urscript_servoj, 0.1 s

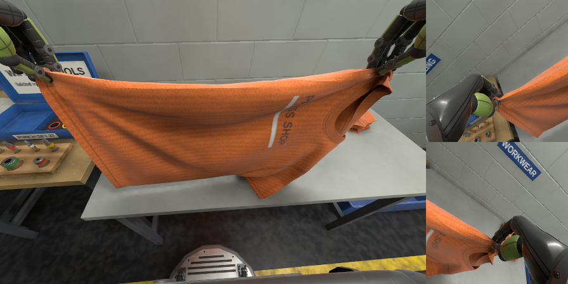R joints 106 72 -47 117 88 -106 41, 378 -331 1202, 17 0 -99, 99 0 17, 0, tips 15 42 122, 20 57 126, 4 55 125, -13 50 122, -28 52 109. L joints 151 67 -99 121 97 -91 54, 374 264 1202, 17 0 -99, -99 0 -17, 0, tips 12 -47 121, 22 -55 126, 2 -56 126, -12 -49 122, -28 -51 109. Torso joints 356. Base. Head -3 48. Camera 100 -4 1323, 67 -4 -74, -5 -100 0
servoj([1.8453, 1.2584, -0.8175, 2.0362, 1.5329, -1.8436, 0.7122]) # right
rq_move(255) # right
set_thumb([0.015, 0.042, 0.122]) # right
set_index([0.020, 0.057, 0.126]) # right
set_middle([0.004, 0.055, 0.125]) # right
set_ring([-0.013, 0.050, 0.122]) # right
set_little([-0.028, 0.052, 0.109]) # right
servoj([2.6349, 1.1708, -1.7306, 2.1169, 1.6889, -1.5803, 0.9399]) # left
rq_move(255) # left
set_thumb([0.012, -0.047, 0.121]) # left
set_index([0.022, -0.055, 0.126]) # left
set_middle([0.002, -0.056, 0.126]) # left
set_ring([-0.012, -0.049, 0.122]) # left
set_little([-0.028, -0.051, 0.109]) # left
set_torso([0.356])
set_base([0.000, 0.000, 0.0000])
set_head([-0.0527, 0.8374])

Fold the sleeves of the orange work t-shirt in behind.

servoj([1.8464, 1.2574, -0.8177, 2.0352, 1.5324, -1.8454, 0.7124]) # right
set_thumb([0.020, 0.073, 0.105]) # right
set_index([0.020, 0.035, 0.115]) # right
set_middle([0.005, 0.045, 0.119]) # right
set_ring([-0.013, 0.049, 0.122]) # right
set_little([-0.028, 0.053, 0.109]) # right
servoj([2.6348, 1.1713, -1.7303, 2.1163, 1.6892, -1.5801, 0.9387]) # left
set_thumb([0.020, -0.076, 0.104]) # left
set_index([0.019, -0.034, 0.116]) # left
set_middle([0.004, -0.044, 0.120]) # left
set_ring([-0.012, -0.050, 0.122]) # left
set_little([-0.027, -0.051, 0.109]) # left
